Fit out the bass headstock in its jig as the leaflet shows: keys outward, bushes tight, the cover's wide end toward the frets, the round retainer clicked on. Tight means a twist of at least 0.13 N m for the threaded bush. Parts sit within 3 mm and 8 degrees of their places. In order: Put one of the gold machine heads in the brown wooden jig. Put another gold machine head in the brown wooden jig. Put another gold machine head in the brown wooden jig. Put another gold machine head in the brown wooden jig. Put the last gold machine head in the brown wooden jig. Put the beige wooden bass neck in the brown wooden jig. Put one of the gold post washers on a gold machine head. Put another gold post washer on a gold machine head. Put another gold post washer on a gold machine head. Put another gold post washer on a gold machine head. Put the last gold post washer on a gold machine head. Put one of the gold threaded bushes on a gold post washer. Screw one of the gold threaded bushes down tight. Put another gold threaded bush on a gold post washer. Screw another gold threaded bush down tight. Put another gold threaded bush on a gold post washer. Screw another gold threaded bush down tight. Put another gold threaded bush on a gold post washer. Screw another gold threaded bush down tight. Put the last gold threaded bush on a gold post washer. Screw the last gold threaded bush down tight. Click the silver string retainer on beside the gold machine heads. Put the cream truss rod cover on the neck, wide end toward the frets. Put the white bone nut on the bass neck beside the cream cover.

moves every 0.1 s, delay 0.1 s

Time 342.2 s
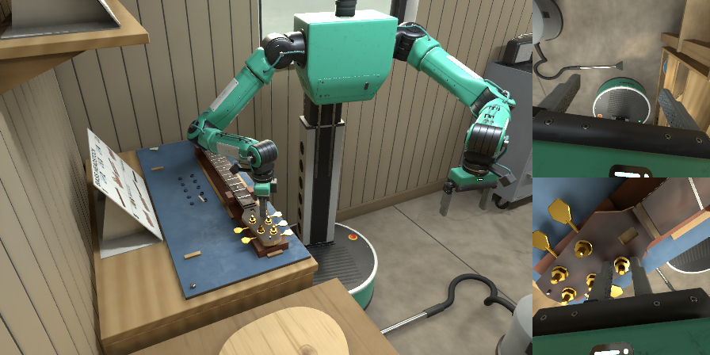C532 R495694504500600501507499600026e440655576 L633664463500600500402500480110e680620543

R501499502499487500500
R501499501499464500500
R500498501500448500500
R500498501500444500500
R501499501500443500500
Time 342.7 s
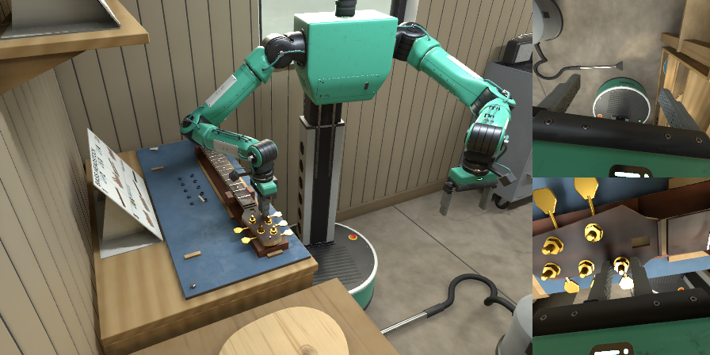C532 R495694504500600500451500587026e435648574 L633664463500600500402500480110e680620543

R501499501500443500500
R500498501500443500500
R501498501500442500500
R501499501500443500500
R501499501500443500500
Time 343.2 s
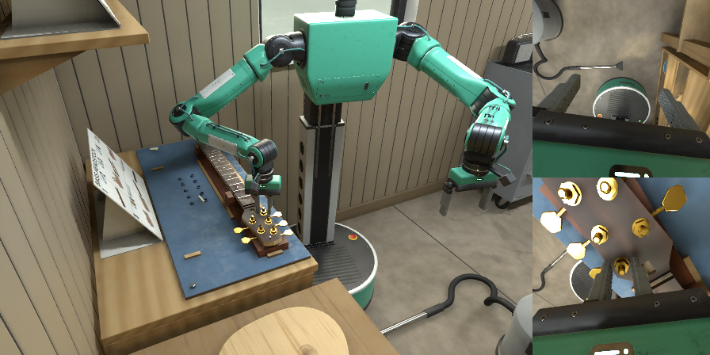C532 R495694503500600500400500497026e428636568 L633664463500600500402500480110e680620543

R501498501500443501500
R501498501499442501500
R500499502500442500500
R500499502500442500500
R501498501500443500500
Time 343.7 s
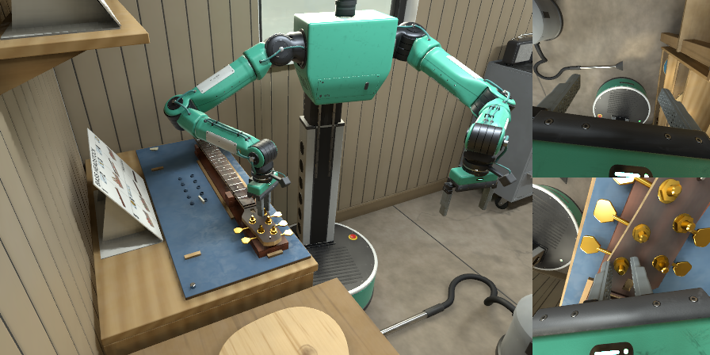C532 R495694504500600500456500410026e425628565 L633664463500600500402500480110e680620543

R501498501500442500500
R500499501500442500500
R501499501499443500500
R501498501499443500500
R500498502500443501500
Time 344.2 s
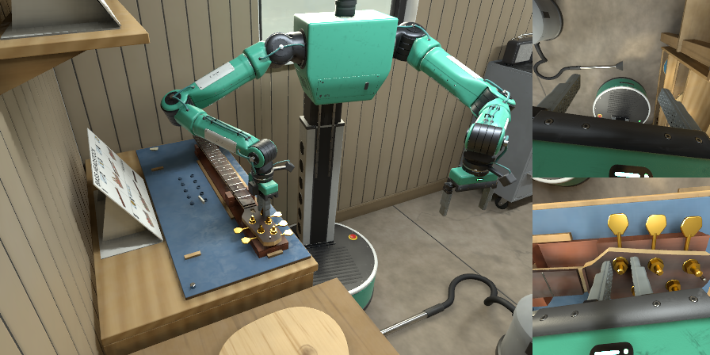C532 R495693503500600500559500419026e424623562 L633664463500600500402500480110e680620543

R500498501500442501500
R501499501500442500500
R501499501500443500500
R501499501500442500500
R501499501500456500500
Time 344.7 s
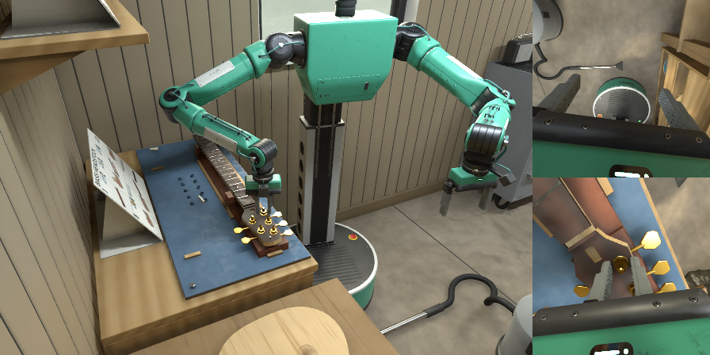C532 R495693503500600500599500515026e423620560 L633664463500600500402500480110e680620543

R500498501500479500500
R500499502500495500474
hold
R501499501
hold
